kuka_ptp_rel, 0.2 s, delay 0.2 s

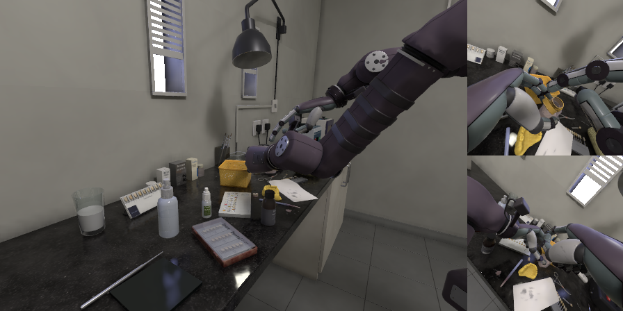R joints -71 57 -14 56 13 35 -10, 444 463 934, 4 24 -97, 41 88 24, 0, tips 35 89 106, 29 118 140, 5 31 67, -9 30 61, -21 30 56. L joints 57 1 7 130 -63 -40 98, 513 527 871, 76 -50 -42, -55 -84 1, 30, tips 14 -13 140, 25 -58 141, 7 -58 141, -9 -36 58, -23 -35 52. Torso joints 305. Camera -154 770 1055, 95 -19 -23, -19 -98 2

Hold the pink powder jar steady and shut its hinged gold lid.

R: PTP_REL {A1 -1.41, A2 1.38, A3 -1.70, A4 1.20, A5 -0.81, A6 -2.18, A7 1.41}
L: GRIP(15.4)
